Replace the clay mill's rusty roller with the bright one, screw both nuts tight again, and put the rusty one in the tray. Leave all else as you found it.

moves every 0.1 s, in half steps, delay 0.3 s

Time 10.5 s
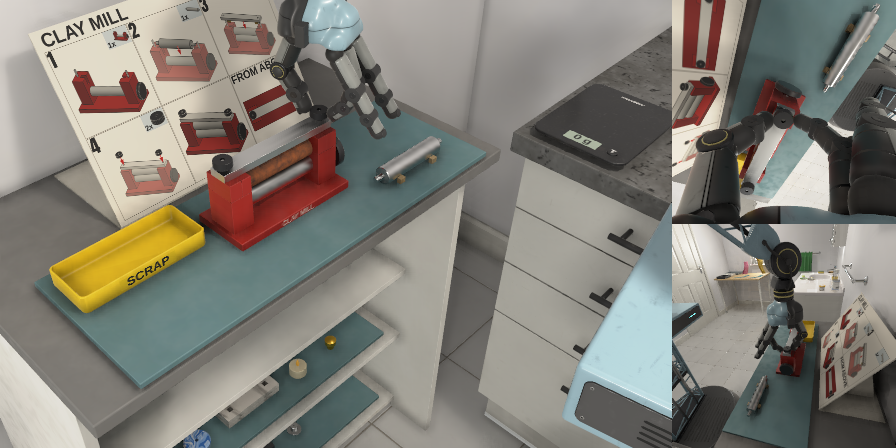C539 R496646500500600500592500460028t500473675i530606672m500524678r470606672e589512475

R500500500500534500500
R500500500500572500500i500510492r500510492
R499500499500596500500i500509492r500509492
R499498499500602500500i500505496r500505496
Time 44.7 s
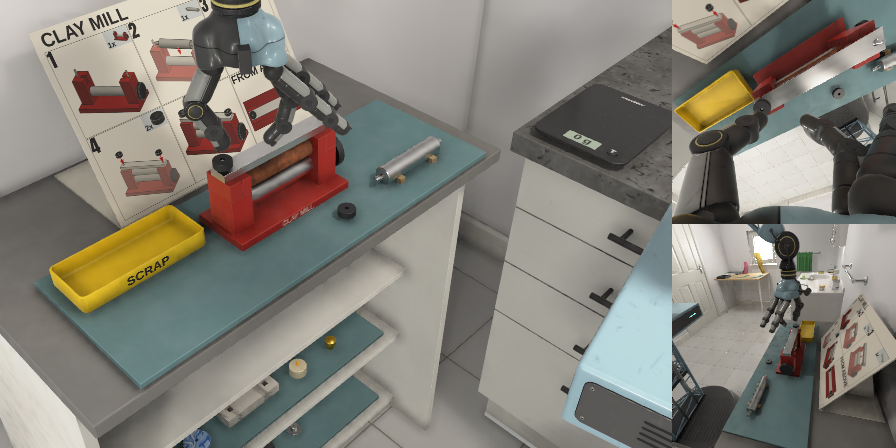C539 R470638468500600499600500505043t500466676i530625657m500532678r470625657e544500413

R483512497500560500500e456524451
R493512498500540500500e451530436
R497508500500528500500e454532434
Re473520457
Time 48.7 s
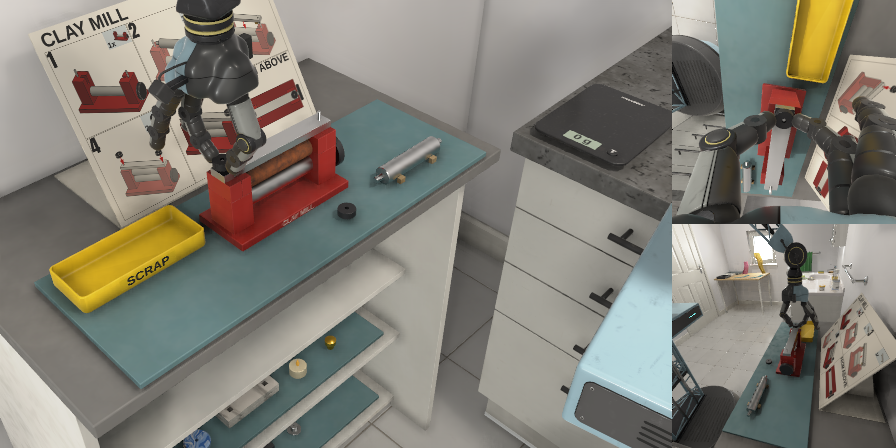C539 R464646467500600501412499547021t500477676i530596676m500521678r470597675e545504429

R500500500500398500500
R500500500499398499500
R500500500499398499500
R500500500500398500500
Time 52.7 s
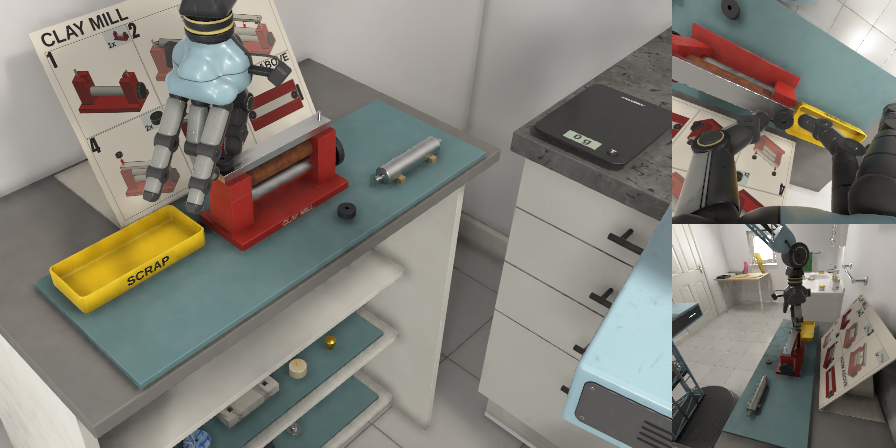C539 R464646467499600500447499415039t500468676i530624657m500530678r470625657e553507446

R501498499500600500500
R500500500500600500500
R500500500500598500500
R500500500501598499500
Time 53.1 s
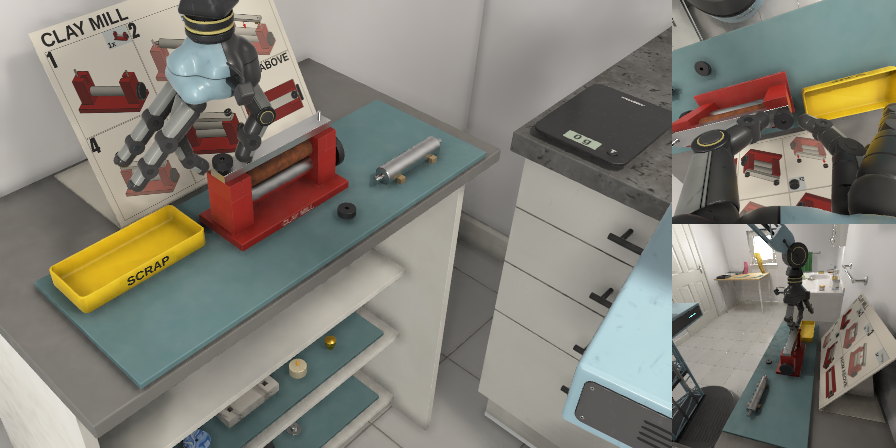C539 R464646466499600500405499470039t500468676i530624657m500530678r470625657e550505438

R500498500500598500500
R500498500500598500500
R500498500500598500500
R501500499500600500500
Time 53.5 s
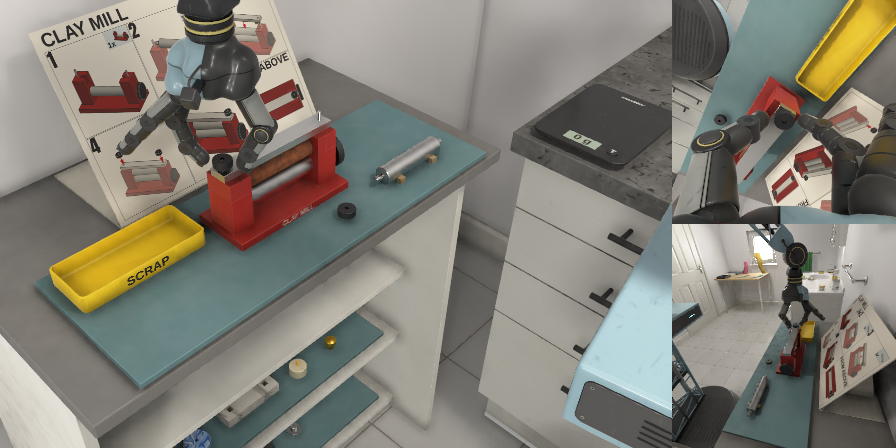C539 R463646466500600500408500540039t500468676i530624657m500530678r470625657e546504430

R500500500500600500500
R500500500500598500500
R500500500500598500500
R500500500500598500500
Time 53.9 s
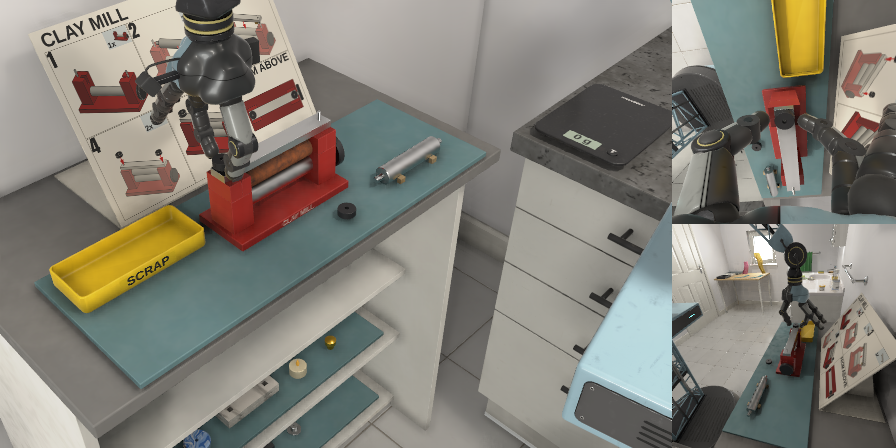C539 R464646466500600500457500590039t500468676i530624657m500530678r470625657e542504423

R500500500501600499500
R500500500501600499500
R499500499500598500500
R500500500500598500500
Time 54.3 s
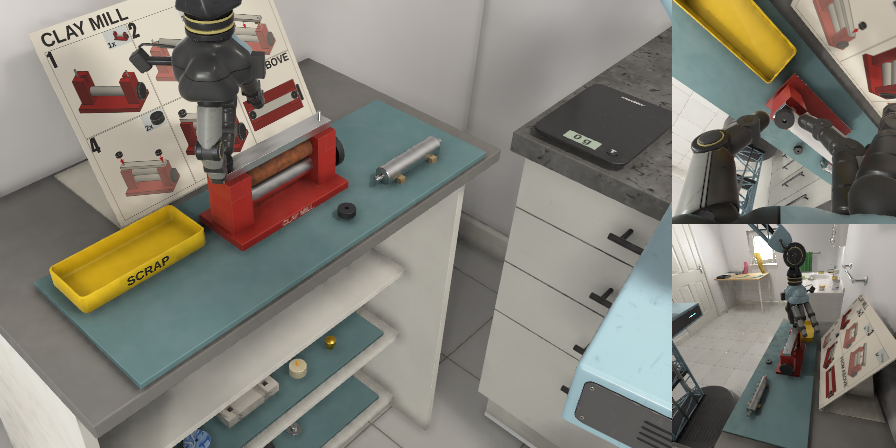C539 R463646467500600500526500597039t500468676i530624657m500530678r470625657e539505416

R501500501500600500500
R500500500500600500500
R500500500500598500500
R500500500501598499500
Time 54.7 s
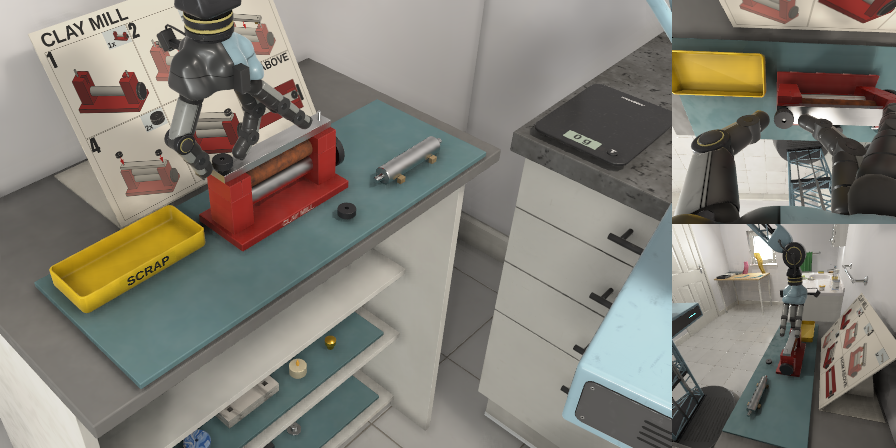C539 R463646467500600500583500556039t500468676i530624657m500530678r470625657e534506408

R500502500501598499500
R500500500500598500500
R501500501500600500500
R501500501500586500500t500504500m500497500
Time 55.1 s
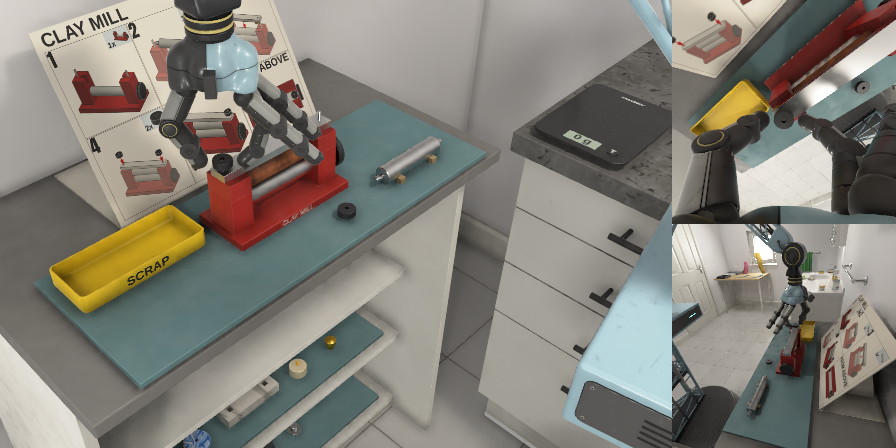C539 R463646466500600500599500488039t500468676i530624657m500530678r470625657e530509400

R499500499500554500500t500506500m500495500
R500502500500526500500
Rt500506500m500495500
Rt500506500m500495500
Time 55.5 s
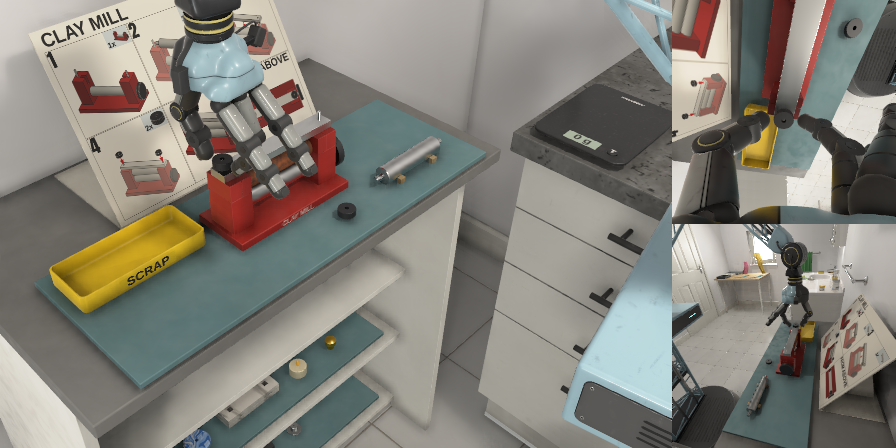C539 R463646466500600500576500435034t500470676i530624657m500528678r470625657e526512394

Rt500506500m500495500
Rt500501500m500495500
R501500499500482500500t500506498i500498502m500492497r500499501
R501500499500444500500t500512495i500493506m500483493r500495504
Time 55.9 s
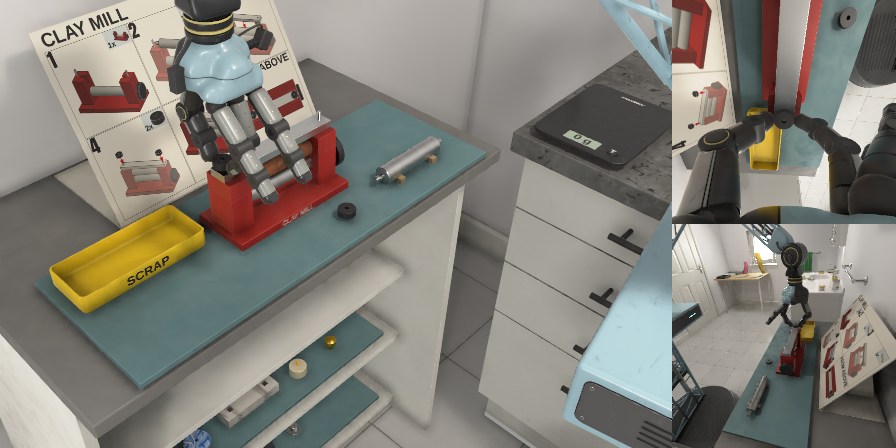C539 R463646467500600500574500432024t500475677i530624657m500523678r470625657e526512394

R500500500500414500500t500516494m500479491r500491508
R500498500500402500500i500492506
R500498500500400500500i500492506r500492506
R500498500500400500500i500492506r500492506
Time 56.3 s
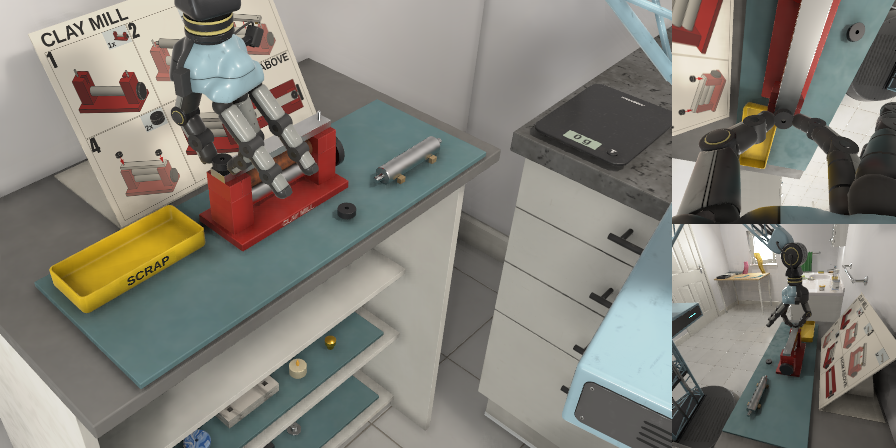C539 R463646467500600500592500461021t500476676i530620661m500521678r470620661e528510397

R501498499500400500500i500492505r500492506
R501498499500400500500i500492505r500492505
R501498499500400500500i500492505r500495503
R500498500499400501500i500492505r500498501
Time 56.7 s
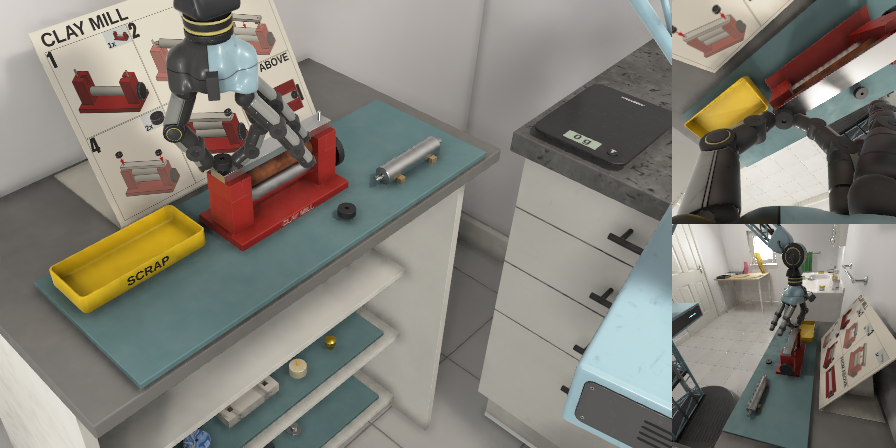C539 R463646466501600500595499531021t500477676i530611668m500521678r470611668e532507405

R500498500499402501500i500492504r500497502
R500498500500402500500
R501498499500400500500
R500498500500400500500i500496501
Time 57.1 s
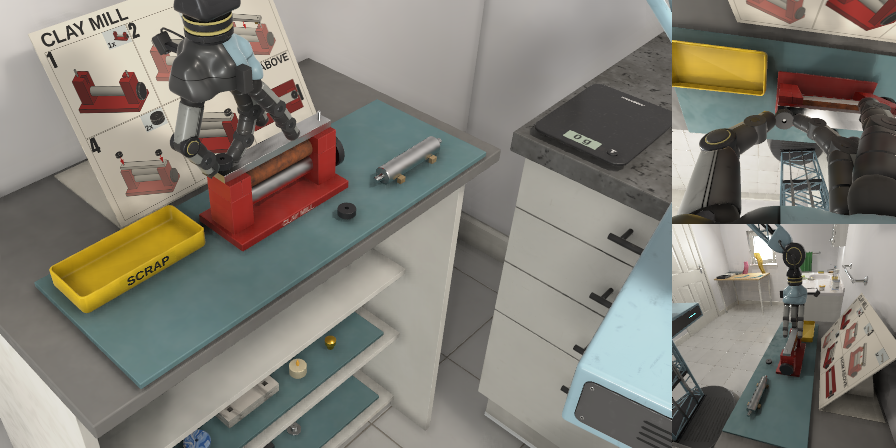C539 R463646466500600500552500586021t500477676i530601674m500521678r470606671e537505413

R500498500499400501500
R500498500500402500500
R500500500499402499500
R500500500499400499500
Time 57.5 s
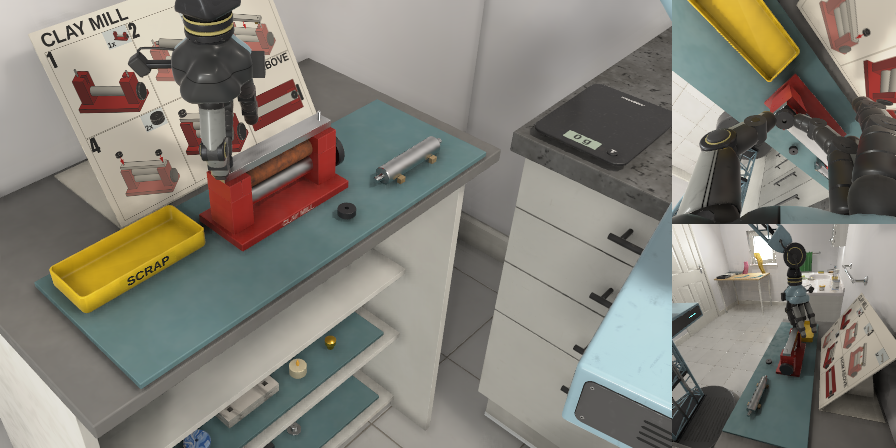C539 R463646466500600501483499599021t500477676i530595676m500522678r470603673e541504420

R500498500499400501500
R500498500499400501500
R500498497500400500500
R501500499500400500500
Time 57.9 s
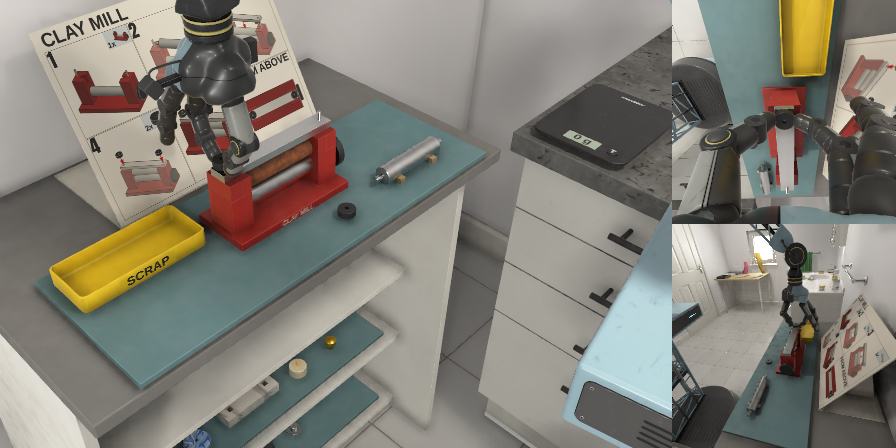C539 R464646466500600501423500564021t500477676i530594676m500522678r470603673e544504427

R501500499500402500500
R501500499499402499500
R501500499499400499500
R500500497500400500500
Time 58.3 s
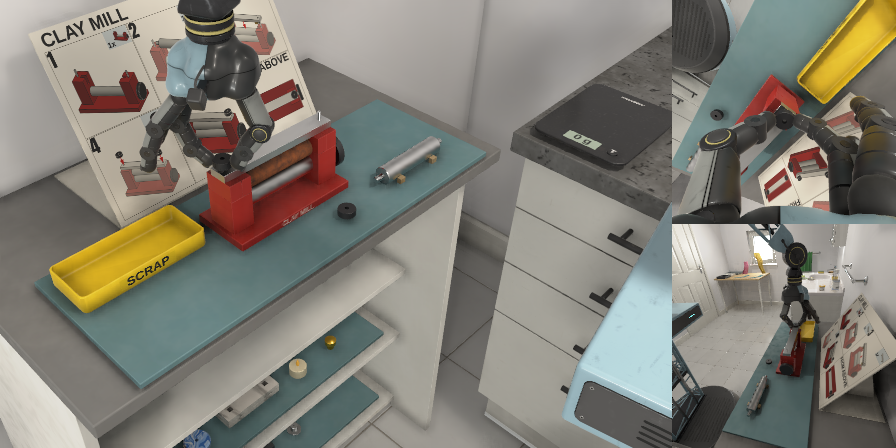C539 R464646466499600501400499498021t500477676i530594676m500522678r470603673e548504434

R500500497500400500500
R500500497500400500500
R501500499499400499500
R501500499499402499500
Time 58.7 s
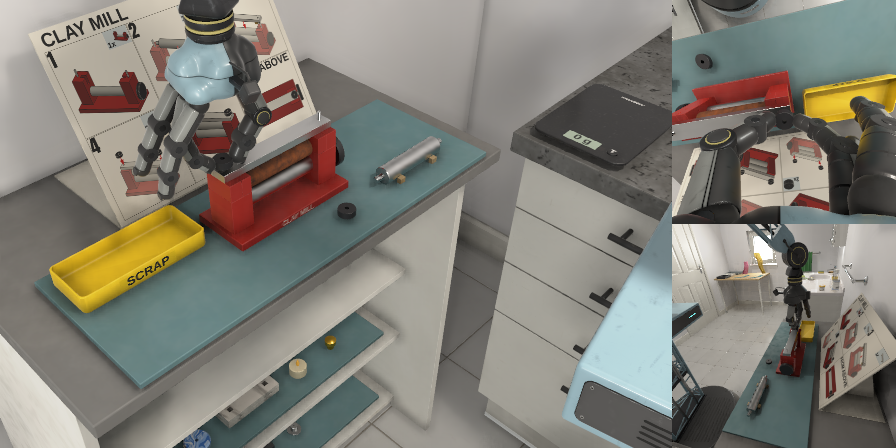C539 R464646467499600500426500433021t500477676i530594676m500521678r470603673e552505442

R500500497500402500500
R501500499500400500500
R501500499500400500500
R501500499500402500500
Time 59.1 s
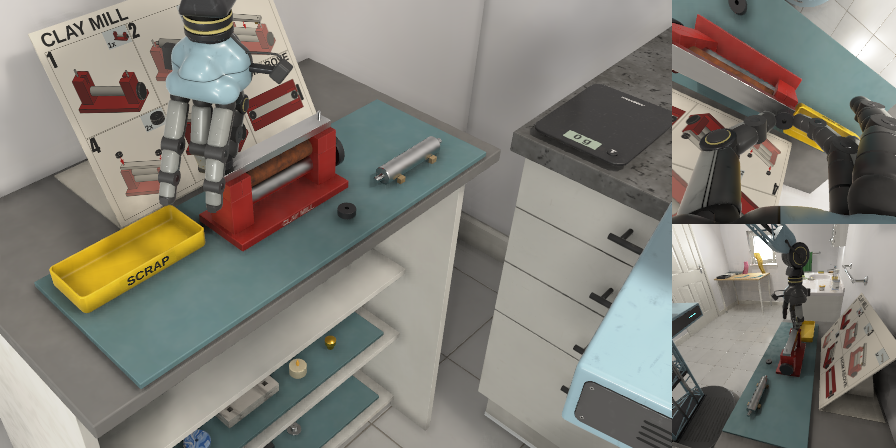C539 R463646467500600500488500401021t500477676i530594676m500521678r470603673e555508450

R501500499500402500500
R501500499500400500500
R501500499499400499500
R503500500500400500500
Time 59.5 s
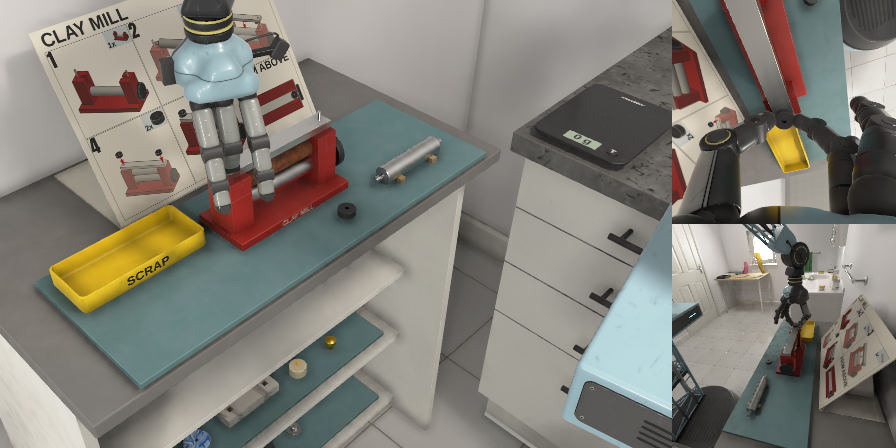C539 R463646467500600500555500417021t500477676i530594676m500521678r470603673e559511459

R503502500500406500500t500511497m500485495r500501499
R503500500500432500500t500504499m500495499r500501500
R501502501500464500500t500499500m500501500r500501500e509520527
R500500500500486500500r500499500
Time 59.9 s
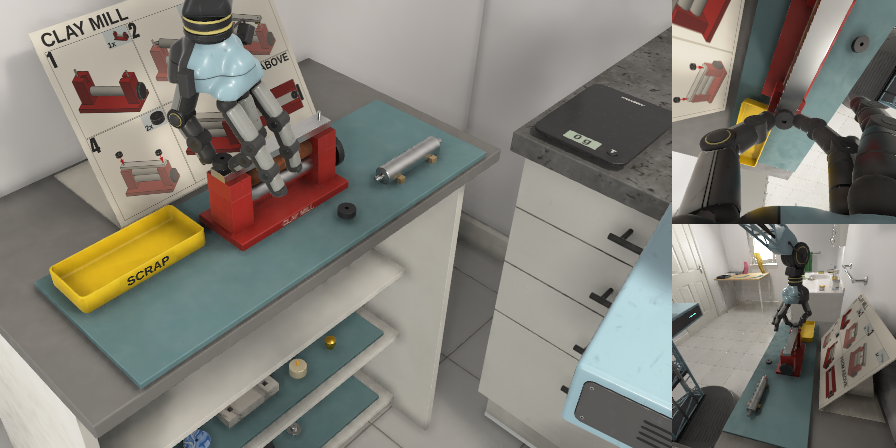C539 R463646467500600500596500473021t500477676i530594676m500521678r470603673e562516467

hold
Rt500499500m500501500
Rt500497500i500502499m500503500
Rt500492500i500511495m500507500r500514491
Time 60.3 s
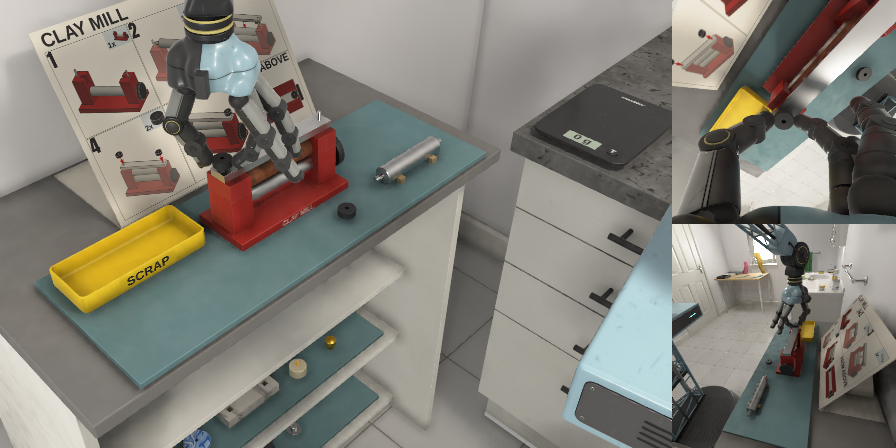C539 R463646467500600500599500490025t500475676i530594676m500523678r470600675e563519471

Rt500493499i500520489r500521486
Rt500496499i500517490m500504500r500519487
R500500500500502500500i500516490m500501500r500514490
R500500500500528500500i500512492
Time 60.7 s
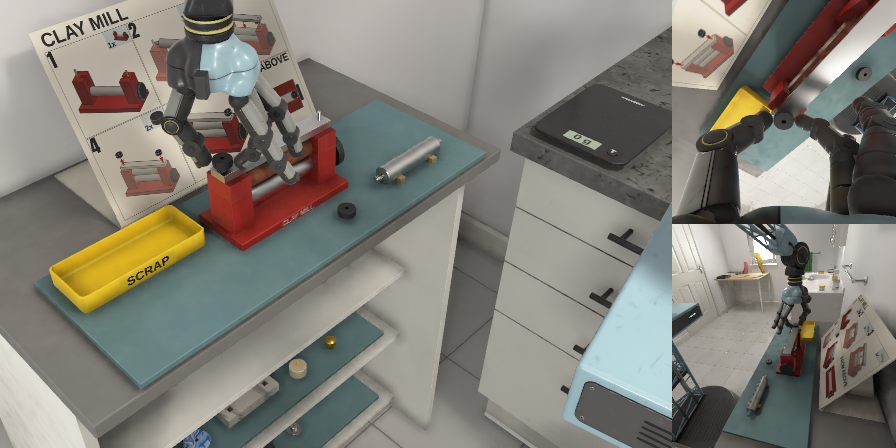C539 R463646467500600500599500489036t500469676i530604671m500528678r470604673e563519471

R500500500500566500500i500509493r500514488
R501500499500592500500i500505495r500512490
R500498500500600500500
R501500501500600500500r500505496
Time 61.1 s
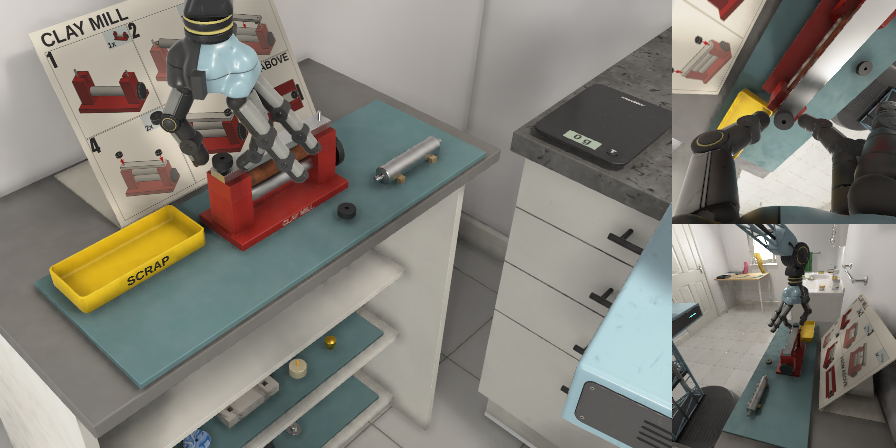C539 R464646467500600500595500468038t500468676i530621660m500530678r470615665e562517468

R500498500500600500500r500502498
R501500499500600500500
R500498500500600500500
R501500501500598500500
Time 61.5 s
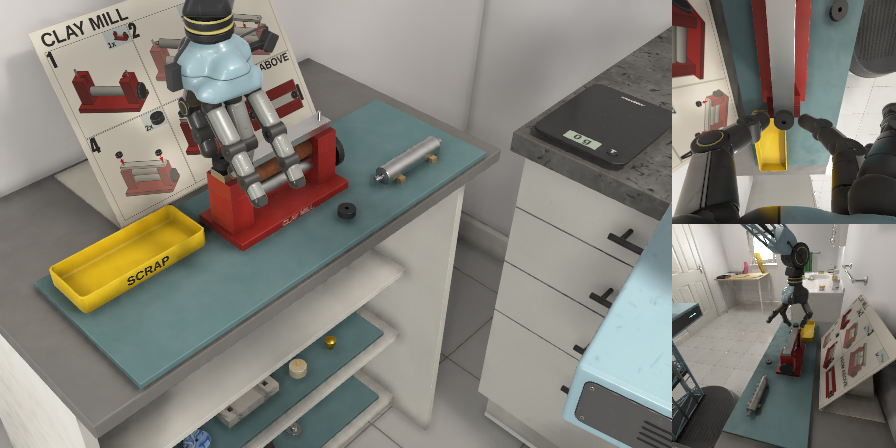C539 R464646467500600499551500414038t500468676i530624657m500530678r470624658e559512459

R500498500500598500500
R500500500500598500500
R500498500501598499500
R500498500501600499500
